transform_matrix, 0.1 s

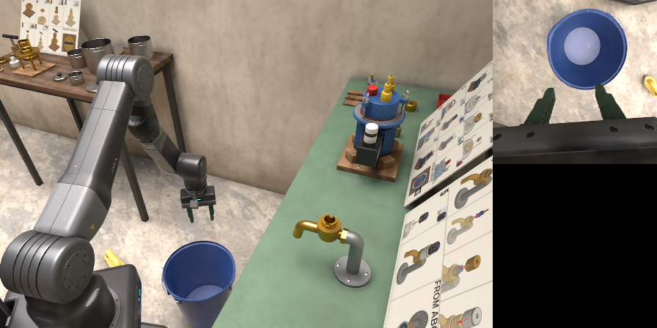R 345 422 529, -1 0 -100, -100 9 1, 58. Base. Camera 360 -509 1459, 13 78 -61, 98 -21 -6
matrix: -0.087 -0.996 -0.008 0.345 -0.996 0.087 0.003 0.422 -0.002 0.008 -1.000 0.529; gripper: 0.058
base: 0.000 0.000 0.000

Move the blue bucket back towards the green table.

done
